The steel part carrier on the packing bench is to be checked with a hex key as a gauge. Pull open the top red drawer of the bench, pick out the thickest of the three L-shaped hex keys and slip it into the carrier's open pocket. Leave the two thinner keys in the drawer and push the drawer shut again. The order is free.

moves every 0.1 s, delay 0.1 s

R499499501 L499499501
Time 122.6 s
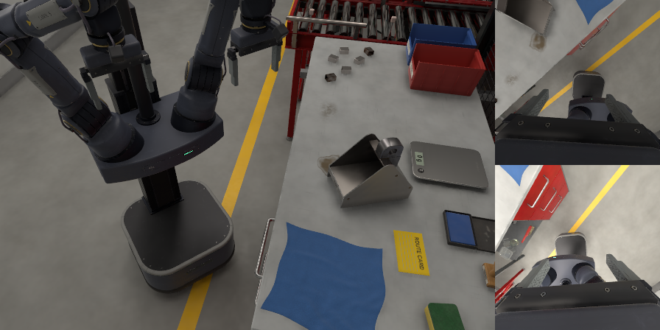C546 R429627421500600500415500447110e362600449 L502635453500600500415500447110e486600526

R499497501 L499497501
R499490501e500491500 L499490501e500491500
R500482501e500482500 L499481501e500482500
R499474501e501476499 L499474501e500476499
R499472501e502477499 L499472501e500477498
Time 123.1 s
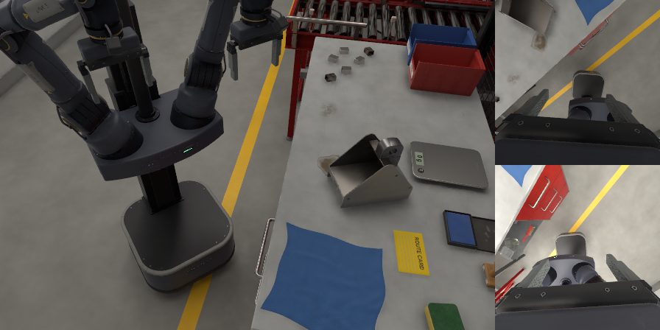C546 R429622421500600500415500447110e363597449 L502629453500600500415500447110e486597526

R499473501e502478499 L500473501e500478498
R500479501e501479500 L499478501e500479499
R499482501e499479500 L499482501e500479501
R499487501e497481501 L499488501e500481502
hold
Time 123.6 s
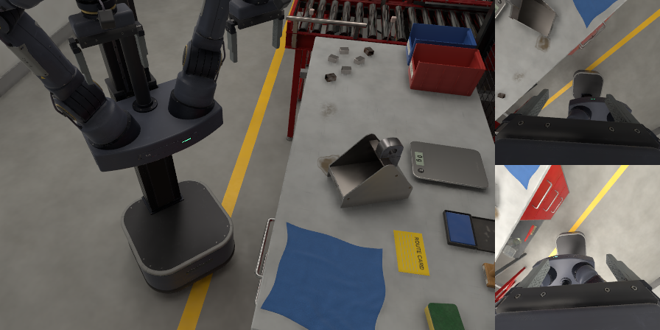C546 R429610421500600500415500447110e363585448 L502618453500600500415500447110e486585526

hold
L500499501
hold
hold
R504507499501501498493
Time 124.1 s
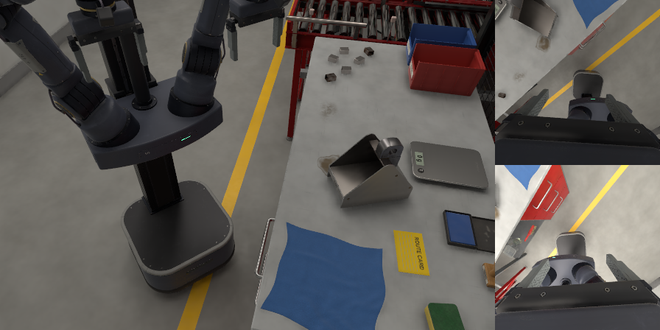C546 R429610421500600500415500447110e362583449 L502617453500600500415500447110e486583526

R509517497502502496476
R515531494503504494500
R519539492504505492460
R522545490505506491460
R524548489505506490460
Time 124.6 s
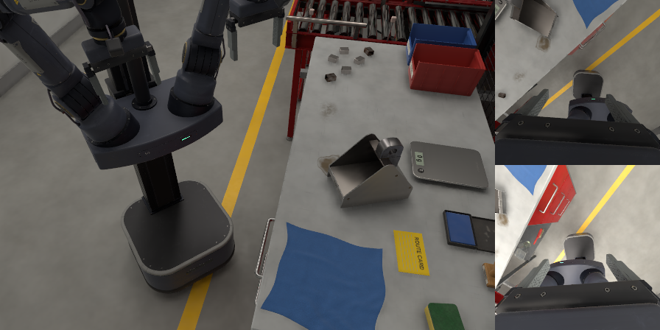C546 R436624418509599505413510452110e361583448 L502617453500600500415500447110e486583526

R526550489505506490500
R526548489505506489460
R526549489505506489460
R525549489505506489464
R526550488505507489500
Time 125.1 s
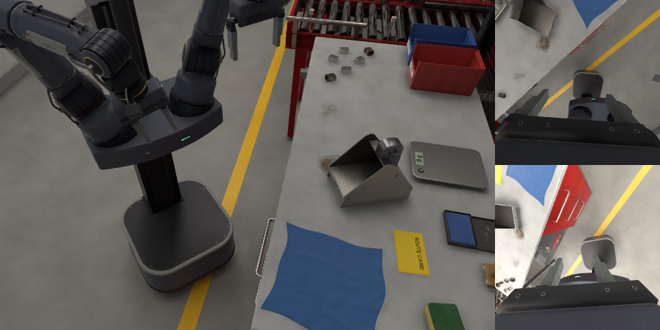C546 R449649412527595512412530464049e364585443 L502617453500600500415500447110e486583526

R525548488505507490500
R526549488505506490500
R526548488505506489500
R525549488505506489500
R525548488505506489500
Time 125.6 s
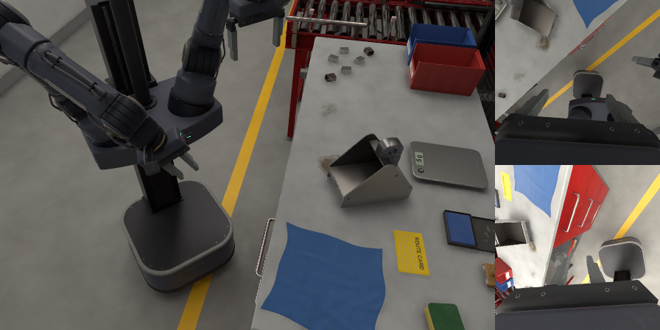C546 R462675405545587517415548477034e372590431 L502617453500600500415500447110e486583526

R525548489505506489500
R526548488505507490500
R526549487505507490500
R526547487505506489500
R525547488505506489500
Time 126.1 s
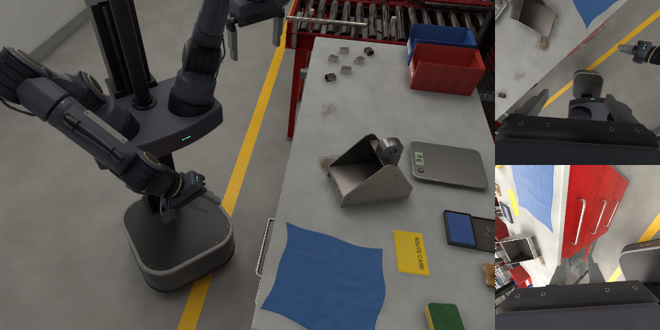C546 R476700398562576519424564492034e380606412 L502617453500600500415500447110e486583526

R525548488505506489500
R526548487505507489500
R525547487505507490500
R524545487505506490500
R522541489505505491500
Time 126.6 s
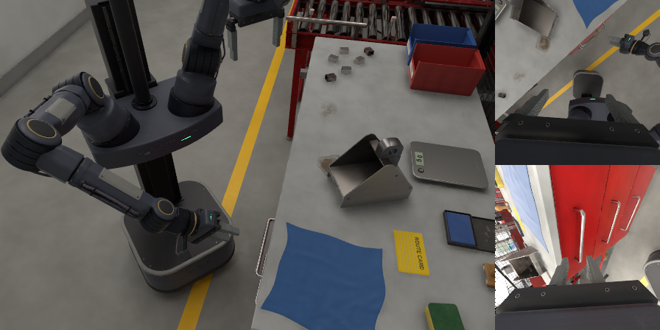C546 R488725392576562518436577506034e382637394 L502617453500600500415500447110e486583526

R517531491503504493500
R512522494502504494500
R506510497
hold
hold
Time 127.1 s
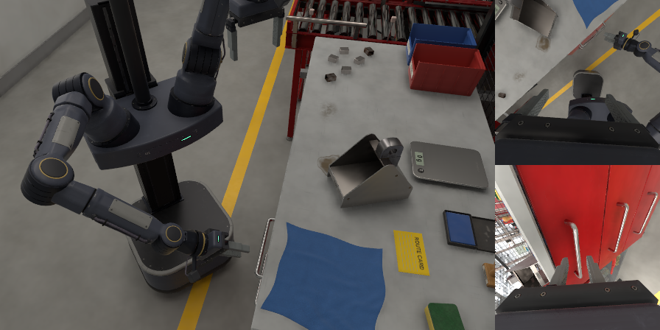C546 R495737388583554516444582513034e383661390 L502617453500600500415500447110e486583527

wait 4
R500498502
hold
R500499501
hold
R500500501
R505503502
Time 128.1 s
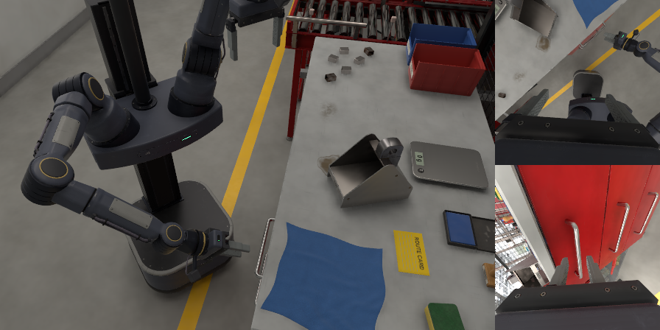C546 R495737388583554515444582513034e383661390 L502617453500600500415500447110e486583526

R511507503
R519512505
R523515506
R524515507
R519513505
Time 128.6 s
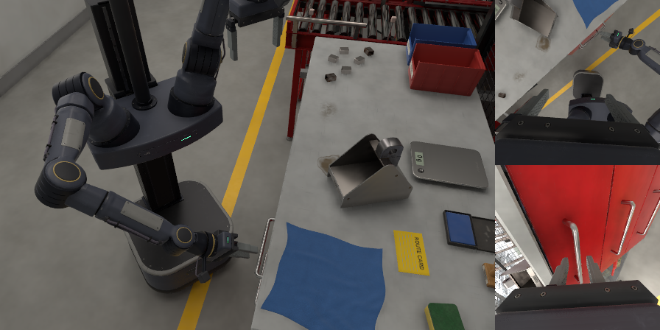C546 R502742390583554516444582513034e390666391 L502617453500600500415500447110e486583526

R515510504
R512507503
R507503502
hold
hold
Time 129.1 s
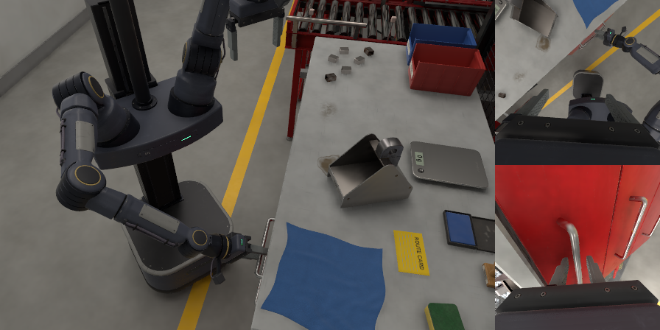C546 R510747391583554516444582513034e398671393 L502617453500600500415500447110e486583526

R499499500500500500466
hold
hold
hold
hold
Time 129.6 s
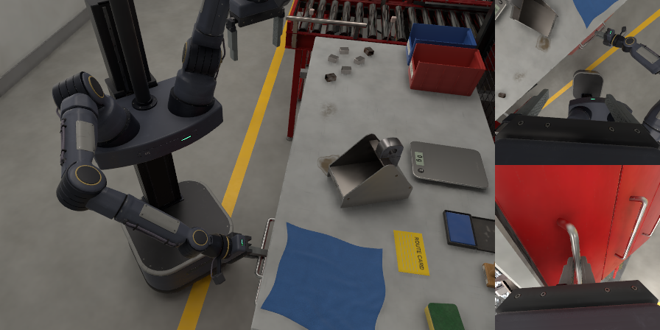C546 R510747391583554516444582513012e398671393 L502617453500600500415500447110e486583527

hold
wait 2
R492499503 L496508500500498500489
R483499504 L492518500500495500464
R470499507 L487530500500492500500
R460499510 L483538499500490500460
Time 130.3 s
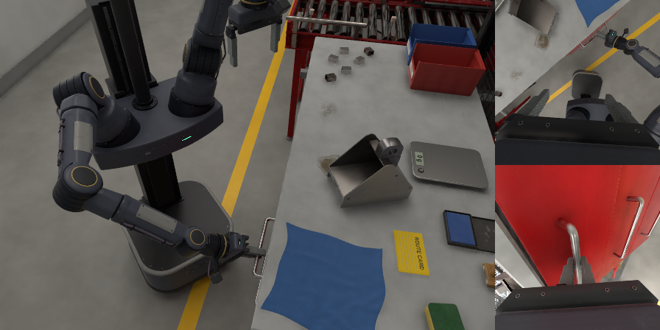C546 R507747392583554515444582513012e395670393 L501622453500600500418500443100e486582528

R452499512 L480544498500489500460
R448499512 L480548497499488500460
R445499513 L480550498499487500466
R444499513 L480551498500487500500
R445499513 L480550498500488500500
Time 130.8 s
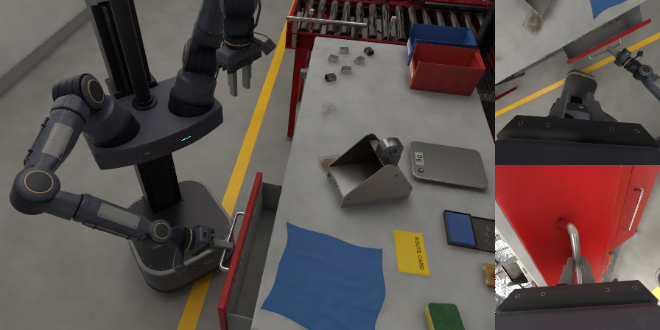C546 R481747398583554514444582513012e371670390 L491647452500600500432500427030e485582530

R445499513 L481550498500488500500
R446499513 L481549498499487500500
R445499513 L481551498499487500500
R445499513 L480550498499487500500
R445499514 L480551498500487500500
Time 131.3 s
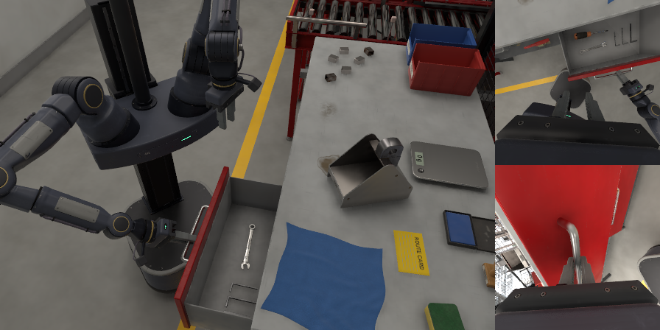C546 R456747404583554514444582513012e344669395 L483671450500600500448500415030e486582523

R445499513 L481550498500487500500
R445500513 L482550498500488500500
R447500513 L482546498499488500500
R447500513 L484543499499489500500
R454500512e467490529 L487532499499492500500
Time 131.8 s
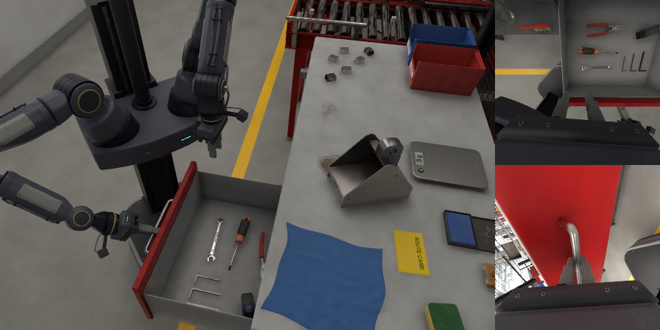C546 R425747411583554515444582512012e320665409 L472699449500600500471500404030e484585505

R461500510e474491526 L492522500500495500500
R472500508e482492519 L496510500500497500500
R481500506
R491500504
hold
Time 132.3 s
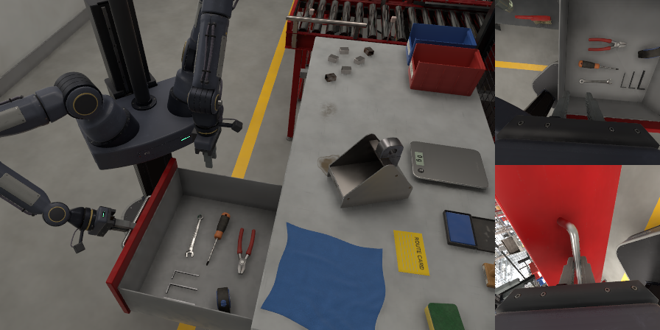C546 R409747414583554515445582513012e307661421 L469707448500600501478501403030e481588495

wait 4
L501499503
hold
hold
hold
L497503496499503500500
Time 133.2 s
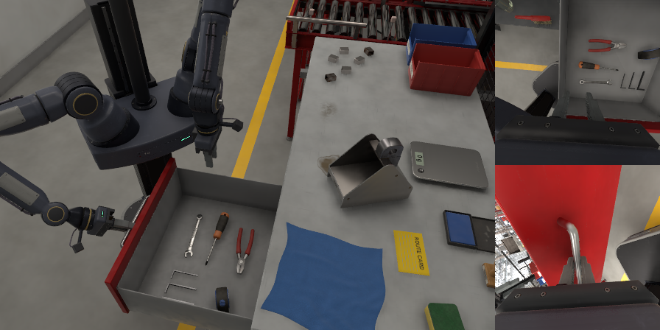C546 R409747415583554515445582513012e307661422 L469707449500600500477500403030e482587496

L495508490498507499500
L492513482496511498500
L489517475496515497500
L487519471495517497500
L486521469495519497500
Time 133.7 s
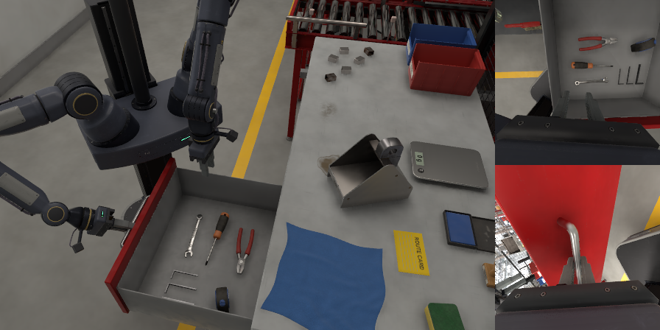C546 R409747415583554515444582513012e307661422 L466712441502600496464497407030e479591488

L486521469495519497500
L485521469494519497500
L485520469494519497500
L486521469494519497500
L486521469495518497500
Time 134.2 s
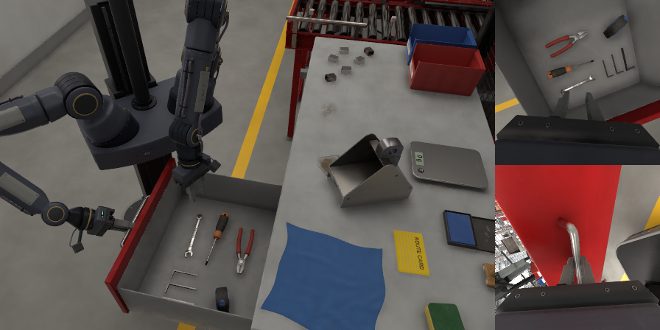C546 R409747415583554515444582513012e307660422 L458724425505599486434493425030e472600472

L486521469495518497500
L485521468494519497500
L485520468494519497500
L485520469495519497500
L485521469495519497500
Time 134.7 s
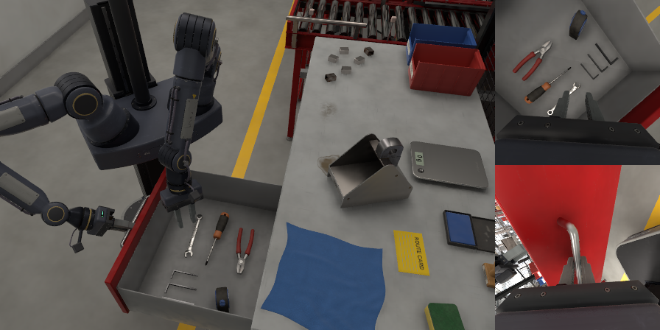C546 R409747415583554515444582513012e307660422 L451735408504597476413491451030e465611460

L486520469494518498500
L485520468494519497500
L485520469494519497500
L484521469494519497500e504535484
L485521469495519497500e507537485
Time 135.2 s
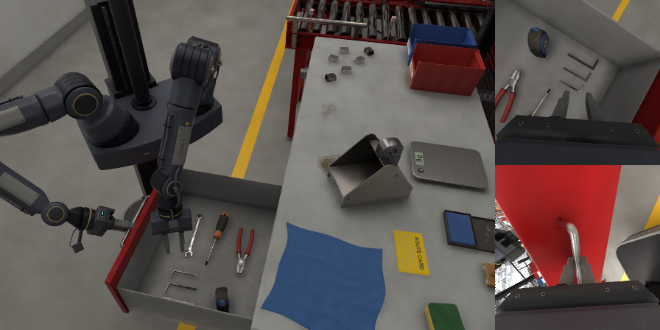C546 R409747415583554515444582513012e307660422 L442746391499594467402493484030e463626451

L486520469495518497500e506538487
L486519471495517497500
L487517474495516498500
L490512480496512499500
L493509486497509499500
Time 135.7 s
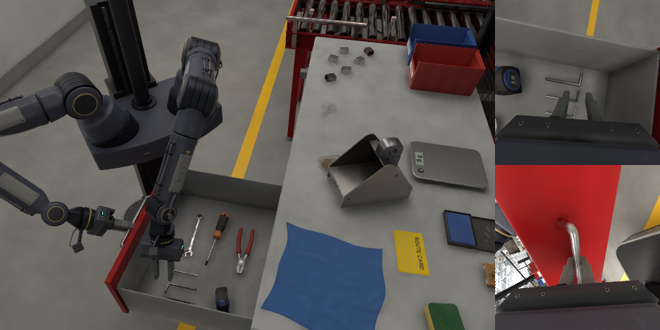C546 R409747415583554515444582513012e307660422 L434757376492592461401498516030e466645445

L496504494
hold
L501499501499500500500
hold
hold
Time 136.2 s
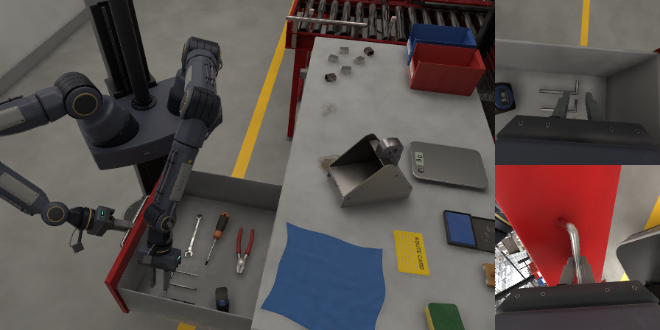C546 R409747415583554515444582513012e307660422 L432759372490591459403500524030e467651444

L499505498500500500497
L498512494500500500493
L498520491500499500500
L498522490500499500492
L498521492500499500500
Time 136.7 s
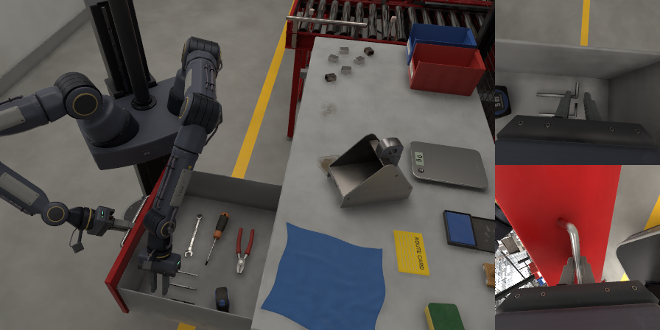C546 R409747415583554515444582513012e307660422 L432764369490591459403500524023e466657443

L499516494
L499511495
L499510496
L499510497
L499509498
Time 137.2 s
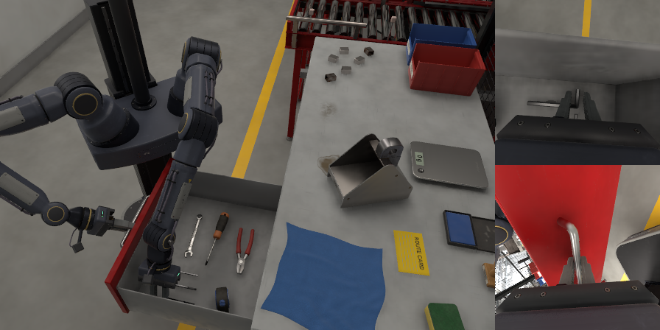C546 R409747415583554515444582513012e307660422 L431773365491591459403500523022e463669443

L500505499
hold
hold
L501500501500500500478
hold
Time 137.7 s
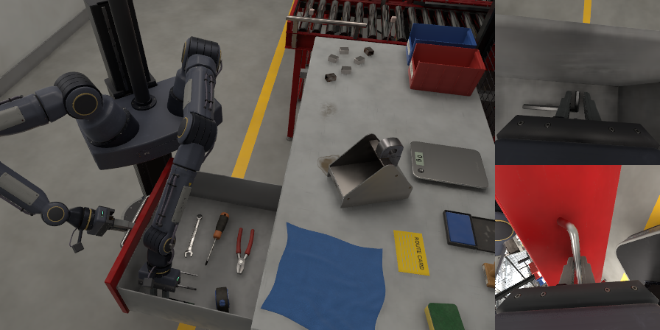C546 R409747415583554515444582513012e307660422 L431775364490591459403500523022e463673443

hold
hold
hold
hold
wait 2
L500494502
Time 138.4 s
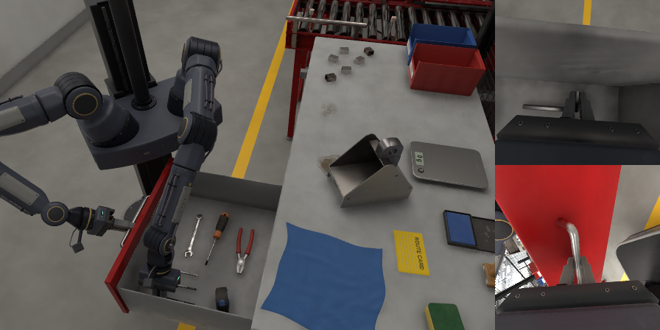C546 R409747415583554515444582513012e307660422 L431775364490591459403500523008e463673443

L501486504
L505477506
L508473510
L510471511
L510472512500500500500
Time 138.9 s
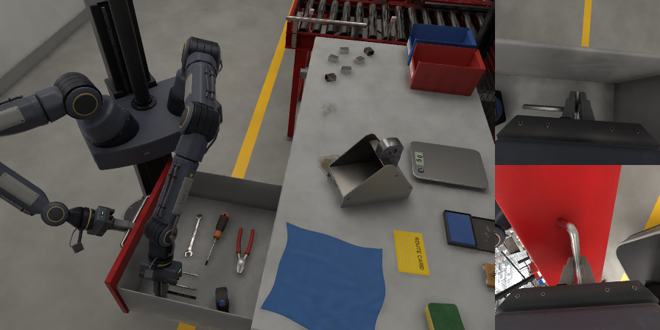C546 R409747415583554515444582513012e307660422 L433767367490591459403500523008e465663443

L509478510e511476503
L506485507e508485503
L503492504e505495501
L501496502
hold
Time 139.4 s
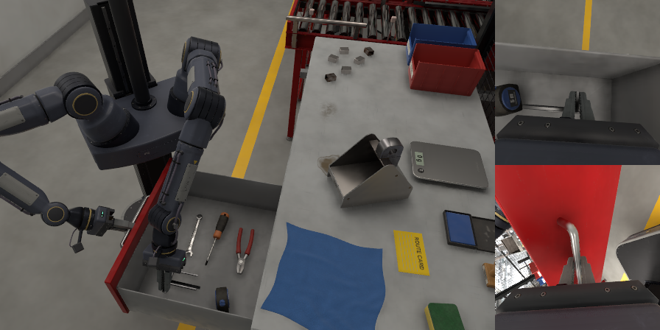C546 R409747415583554515444582513012e307660422 L436759370490591459403500523008e470651444

hold
L507492505500499500500
L514485510500498500500
L523475515500497500500
R502500501 L529470520500496500500
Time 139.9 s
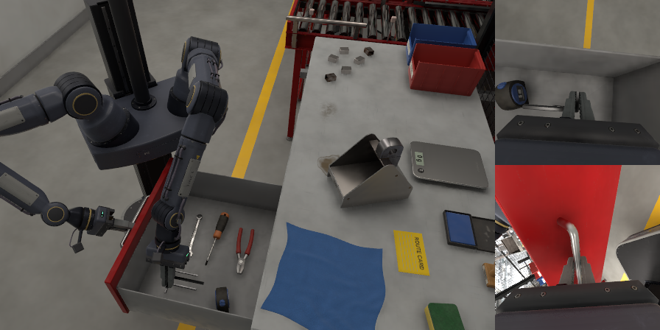C546 R409747415583554515444582513012e307660422 L440755372491591459402500521008e471648445

R508500500 L535463523500495500500
R517500498 L537462525500495500500
R531500495 L539461525500494500500
R541500492 L539462524500494500500
R550500490 L538463524501494500500
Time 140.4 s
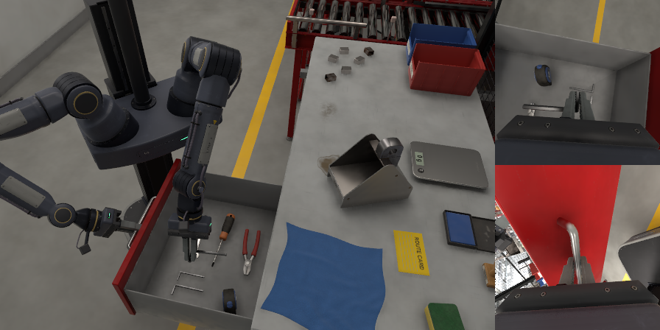C546 R416747413583554515444582513012e310662418 L458736383495590458401500512008e481626454

R556500489 L540461524501494500500e530470533
R558500488 L541464523500494500500e529474534
R558500488 L543465523500493500500e527477536
R557500488 L544468522500492500500e525481536
R557500488 L546469521500492500500
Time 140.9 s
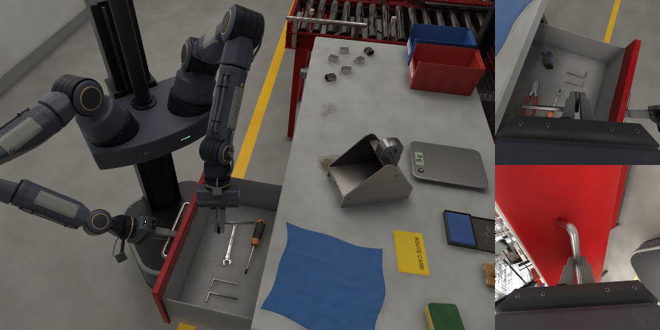C546 R444747407583554516444582513012e331667401 L479718395500591457400500500008e495610471

R557500488 L548474520500493500500
R556499488 L550479520501494500500
R558499487 L554483520500496500500
R557499488 L554486519500497500500
R557499487 L555488520
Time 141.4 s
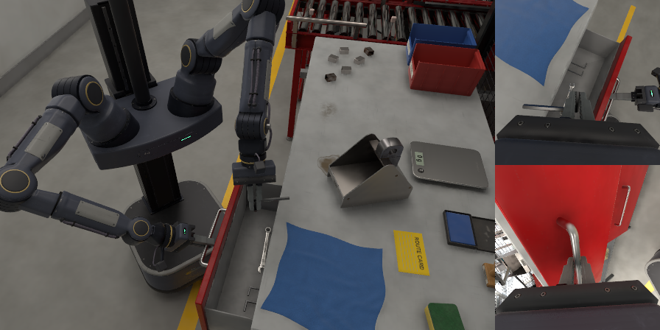C546 R473747400583554517444582513012e358670391 L505707404504591458401500490008e507605489

R556499488 L554488520500498500500
R551499489 L554489520500498500500
R546499490 L554489520500497499500
R535499492 L553489519e518510523
R527499494 L554488519500498500500
